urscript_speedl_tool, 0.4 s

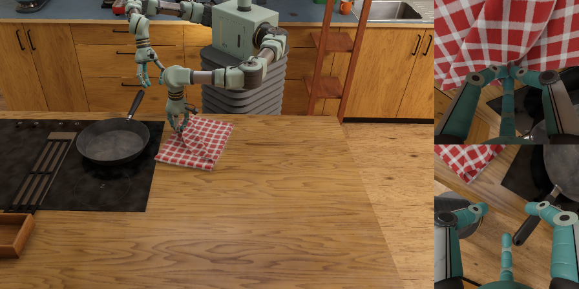R -276 828 1478, 17 91 -39, -98 18 -2, 62, tips 0 -39 146, 34 20 147, -34 20 147. L -153 937 1300, 0 100 0, -3 0 -100, 2, tips 0 13 144, 7 0 145, -7 0 146. Camera 980, 0 62 79, 100 -1 0

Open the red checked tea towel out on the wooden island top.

speedl(in_tool([-0.003, -0.002, -0.001, 0.00, 0.00, 0.00]), a=5) # right
rq_move(144) # right
set_thumb([0.000, 0.000, 0.000]) # right
set_index([0.000, 0.000, 0.000]) # right
set_middle([0.000, 0.000, 0.000]) # right
speedl(in_tool([-0.047, 0.028, 0.031, 0.00, 0.00, 0.00]), a=5) # left
rq_move(184) # left
set_thumb([0.000, 0.000, 0.000]) # left
set_index([0.000, 0.000, 0.000]) # left
set_middle([0.000, 0.000, 0.000]) # left
